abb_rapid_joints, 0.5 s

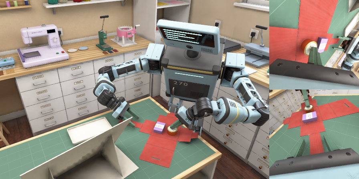R joints 93 62 -62 97 -52 67 -68, 519 -230 26, 0 83 -56, 100 -1 -1, 64. L joints 107 28 -70 99 94 -67 -114, 515 -18 44, 0 -65 -76, -2 -76 65, 0. Torso joints 330. Base. Camera 1406 101 798, -80 -30 -51, -35 94 -1
T_ROB_R: MoveAbsJ [93.4,62.3,-61.7,97.0,-52.3,67.0,-67.5], vmax, fine, tool0;
T_ROB_R: g_MoveTo 63.7;
T_ROB_L: MoveAbsJ [107.1,27.8,-70.0,99.5,94.1,-67.1,-114.4], vmax, fine, tool0;
T_ROB_L: g_MoveTo 0.0;
Set_torso [330.0];
Set_base [0.0,0.0,0.0];

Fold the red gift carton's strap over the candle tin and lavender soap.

T_ROB_R: MoveAbsJ [92.6,62.2,-61.9,96.9,-52.6,66.4,-68.0], vmax, fine, tool0;
T_ROB_L: MoveAbsJ [107.0,27.8,-70.1,99.4,94.1,-67.2,-114.5], vmax, fine, tool0;
Set_base [0.0,0.1,0.0];
